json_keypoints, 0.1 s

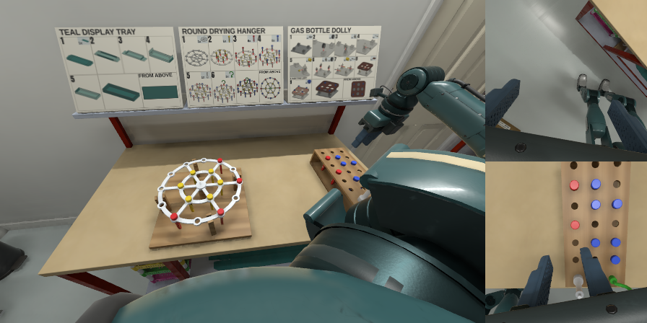R 210 -646 1096, 20 -7 -98, -34 -94 0, 35. L 406 398 1162, 0 0 -100, 0 -100 0, 110. Base. Head -37 42. Camera 96 -51 1412, 59 -45 -67, -61 -79 0
{"right": {"points": [186.4, -637.8, 1213.1, 219.6, -619.8, 1095.9, 200.6, -672.0, 1095.6]}, "left": {"points": [405.5, 398.2, 1281.7, 405.7, 333.1, 1161.8, 405.5, 463.1, 1161.7]}, "base": [0.0, 0.0, 0.000], "head": [-0.653, 0.728]}

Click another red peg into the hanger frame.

{"right": {"points": [189.7, -654.9, 1162.1, 223.2, -639.6, 1044.6, 201.1, -690.5, 1044.7]}, "left": {"points": [405.7, 398.0, 1281.8, 405.9, 333.1, 1161.8, 405.7, 463.1, 1161.8]}, "base": [-0.2, -0.1, 0.000], "head": [-0.652, 0.728]}
